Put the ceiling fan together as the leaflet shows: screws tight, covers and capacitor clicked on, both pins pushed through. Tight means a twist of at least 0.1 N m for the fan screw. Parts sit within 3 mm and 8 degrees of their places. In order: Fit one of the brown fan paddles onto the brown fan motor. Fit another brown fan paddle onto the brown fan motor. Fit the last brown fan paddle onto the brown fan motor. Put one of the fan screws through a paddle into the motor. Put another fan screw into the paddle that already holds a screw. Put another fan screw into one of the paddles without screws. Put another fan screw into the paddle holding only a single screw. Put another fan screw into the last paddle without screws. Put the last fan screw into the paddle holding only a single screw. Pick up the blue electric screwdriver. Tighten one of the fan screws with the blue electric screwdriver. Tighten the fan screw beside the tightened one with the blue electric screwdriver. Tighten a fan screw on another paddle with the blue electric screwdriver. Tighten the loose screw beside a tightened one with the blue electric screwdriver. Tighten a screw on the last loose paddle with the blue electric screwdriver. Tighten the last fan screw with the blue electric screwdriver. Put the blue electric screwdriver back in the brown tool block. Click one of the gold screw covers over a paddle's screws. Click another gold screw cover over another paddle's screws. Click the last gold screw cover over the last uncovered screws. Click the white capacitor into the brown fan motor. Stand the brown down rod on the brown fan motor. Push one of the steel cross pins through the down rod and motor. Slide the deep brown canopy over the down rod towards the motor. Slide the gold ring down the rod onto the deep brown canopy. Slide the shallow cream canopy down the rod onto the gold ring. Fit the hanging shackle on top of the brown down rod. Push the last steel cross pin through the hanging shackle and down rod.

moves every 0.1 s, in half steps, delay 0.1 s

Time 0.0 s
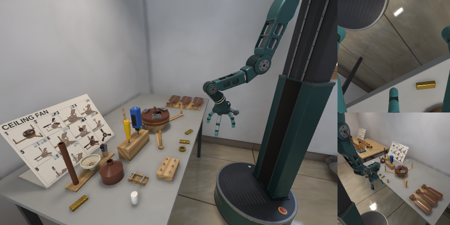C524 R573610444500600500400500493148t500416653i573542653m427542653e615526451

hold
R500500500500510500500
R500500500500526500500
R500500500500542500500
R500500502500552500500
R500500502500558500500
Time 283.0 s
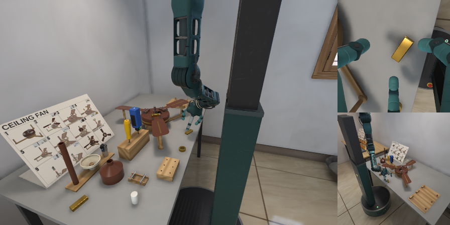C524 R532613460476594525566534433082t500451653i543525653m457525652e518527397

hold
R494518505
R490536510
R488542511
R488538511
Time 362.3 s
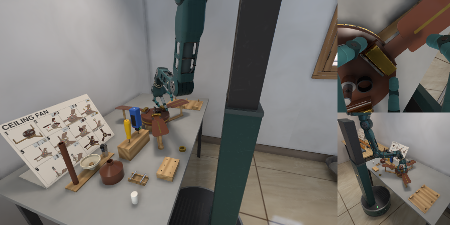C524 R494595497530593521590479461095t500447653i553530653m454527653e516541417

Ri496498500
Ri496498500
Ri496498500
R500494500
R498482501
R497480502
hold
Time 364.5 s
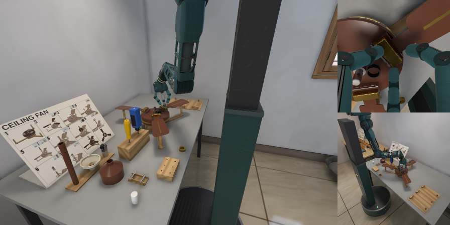C524 R491592496509599507593494463032t500478653i522513653m479512653e518540422

R497504500491500514500t500512500i489494500m512493500
R498504501492500513500t500504500i490494500m505497500
R498502501494500509500t500504500i496497500m505497499
Rt500501500i498499499
Rt500505498i496498497m507496497
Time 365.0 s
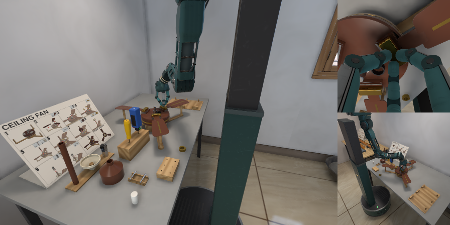C524 R490592496500600500593500463007t500489652i511506652m490506652e518540424

Rt500501500i498499500m501499500
Rt500502499i497498499m503498499
Rt500505498i494496497m506497497
R502504499t500499501i500500501m499501501
R500510497t500498501
R500514497
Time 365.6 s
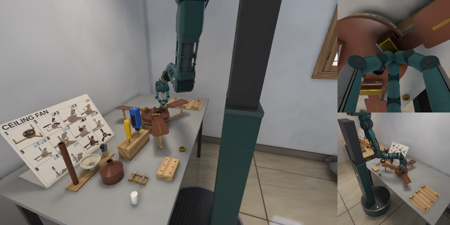C524 R491593496500600500593500463002t500491652i508505652m492504652e518540424

R499512498
R499508498
R499510498
R499512498i501500500m499501500
R499516498
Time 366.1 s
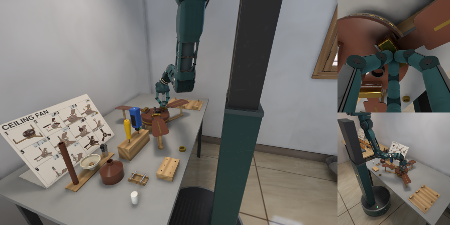C524 R491594496500600501593501463003t500490652i509505652m492505652e518540424

hold
Rt500499501
Ri501501501m498501501
hold
Rm498501502
R502512499t500498502i502501502
R502504499
R503494498
R503486498
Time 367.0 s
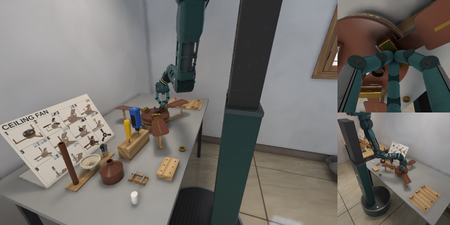C524 R491594496500600501593501463004t500490653i509505653m491505653e519540424

R502484499t500499500
Rt500500499i499500499m501500499
Rt500501499
hold
hold
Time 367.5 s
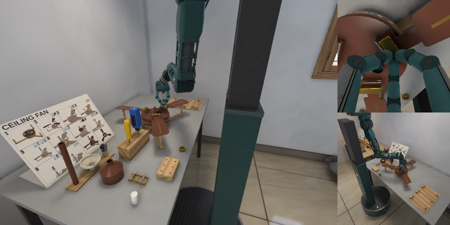C524 R491592495500600500593500463005t500489653i509505653m491505652e519540424

R498490501t500495500i505503500m495503500
R500478500t500489500i510506500m490506500
R502474499t500484500i514508500m486508500
R502476499t500485500i513508500m487508500
hold
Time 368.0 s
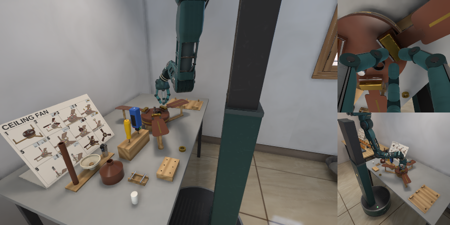C524 R491588495500600500593500463029t500476653i520511652m480511652e519540424

R500494500
hold
hold
R498478497
R491452492500498500500
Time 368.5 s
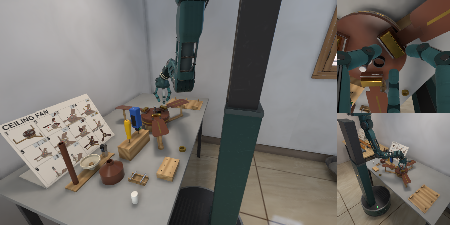C524 R491586495500600500593500463044t500470653i526515652m474515652e518540424

R478428477500494500500
R468422457499490498500
R459428435499484498500
R455442419498478501500
R448462407498472501500
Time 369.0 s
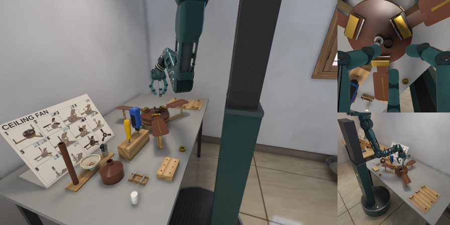C524 R484569485500600501596500472044t500470653i526515652m474515652e516540421

R446478401497470500500
R446486398497470500500
R451488397498468501500
R457494392498466501500
R464498387498464501500
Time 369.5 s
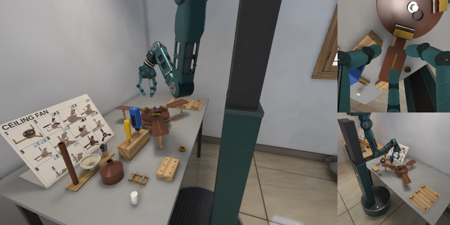C524 R470563459500600501600500499044t500470653i526515652m474515652e517542410

R465502386497464500500
R468506387497464500500
R473510390498464501500
R479516391498464501500
R484518388498466501500
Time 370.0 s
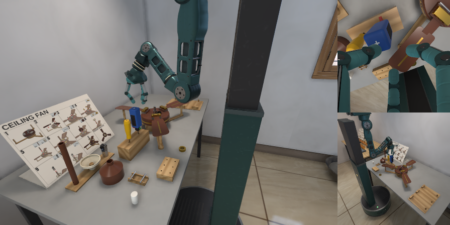C524 R463564430500600501595499531044t500470653i526515652m474515652e523543400

R488520387498466501500
R490524386498466501500
R491528384497466500500
R498530387497468500500
R504530388497470500500
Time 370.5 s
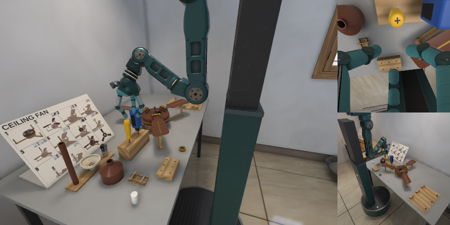C524 R460570400501600501581498558044t500470653i526515652m474515652e532543399

R508532390497472502500
R509534391497472502500
R508538394497474500500
R507544395497476500500
R511554397497478500500
